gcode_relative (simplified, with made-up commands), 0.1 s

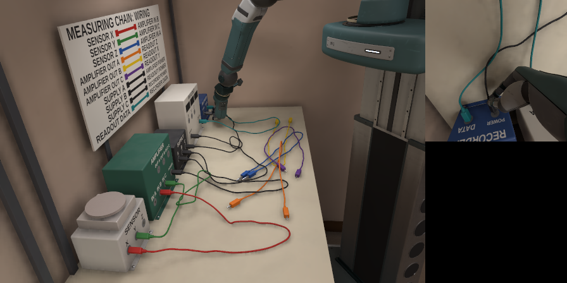R 275 -640 45, 11 -90 -41, 14 43 -89, 0, tips 15 41 124, 17 51 126, 6 44 70. Base. Camera 711 651 567, -28 -86 -44, -93 35 -9

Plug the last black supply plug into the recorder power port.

G91 G1 X-0.8 Y1.2 Z0.6
M100 (thumb) -0.1 -2.2 1.2
M100 (index) -0.3 2.6 1.0
